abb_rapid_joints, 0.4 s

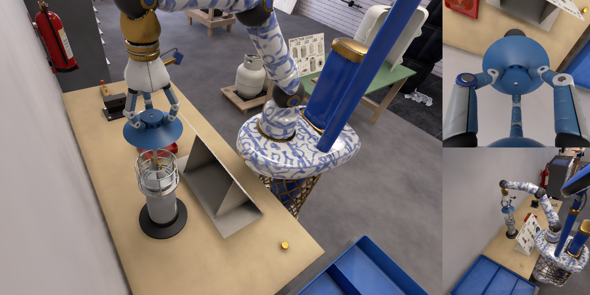R joints 13 31 43 62 -20 94 -66, 552 102 474, -1 1 -100, 0 100 1, 48, tips 0 -32 146, 27 16 146, -29 17 146. Torso joints 593. Base. Camera 616 558 839, -35 -61 -71, -91 40 10
MoveAbsJ [13.1,30.8,43.4,62.1,-20.3,94.3,-65.8], vmax, fine, tool0;
g_MoveTo 48.5;
Set_thumb [0.0,-32.1,146.2];
Set_index [26.8,16.0,146.0];
Set_middle [-28.6,17.3,146.1];
Set_torso [592.6];
Set_base [0.0,0.0,0.0];

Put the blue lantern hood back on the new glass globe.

MoveAbsJ [14.8,31.2,42.7,68.4,-20.4,87.7,-65.9], vmax, fine, tool0;
g_MoveTo 33.5;
Set_thumb [0.0,-14.5,139.6];
Set_index [4.8,5.0,137.0];
Set_middle [-6.8,4.2,136.4];
Set_base [0.2,0.3,0.0];
